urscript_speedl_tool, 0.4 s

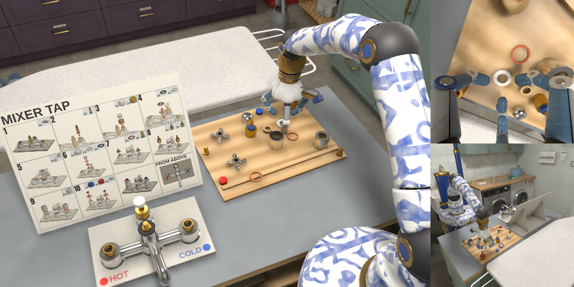R 180 820 857, 0 100 0, -90 0 -43, 46, tips 0 -31 132, 27 16 132, -27 16 133. Base. Camera 853, -2 73 68, 100 3 0

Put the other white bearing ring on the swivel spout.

speedl(in_tool([0.001, 0.000, 0.053, 0.00, 0.00, 0.00]), a=5)
rq_move(172)
set_thumb([0.000, 0.000, 0.000])
set_index([0.000, 0.000, 0.000])
set_middle([0.000, 0.000, 0.000])
set_base([0.000, 0.000, 0.000])
